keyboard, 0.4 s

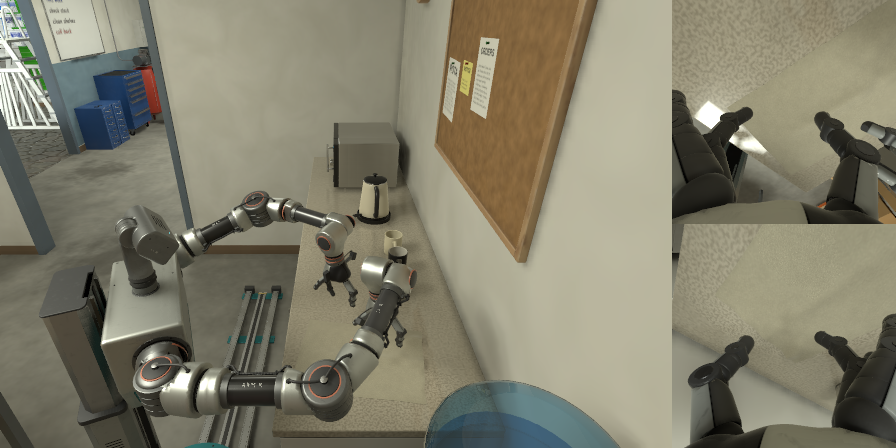R 145 837 856, 17 99 2, -70 11 71, 71, tips 0 -45 145, 23 102 129, 0 44 147, -23 100 132. L 17 837 1029, 15 99 1, 70 -10 -70, 72, tips 0 46 145, 23 -102 129, 0 -44 147, -23 -102 129. Base. Camera 1877, 0 48 88, 100 0 0

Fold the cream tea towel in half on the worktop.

R> a38 f11 s34 k2 q16 j4 L> d33 f11 k3 q16 j3
